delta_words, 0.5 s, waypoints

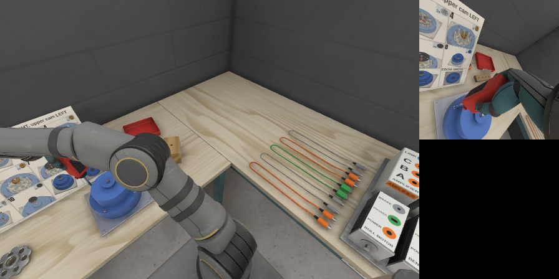R -420 441 346, 0 100 -2, 25 1 97, 36, tips 14 15 104, 20 63 105, 6 63 105. Base. Camera 670, 0 71 70, 100 0 0

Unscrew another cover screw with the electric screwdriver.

R left 1 down 7 ccw 1 close 15t504536487i499481495m499483494 B500500500
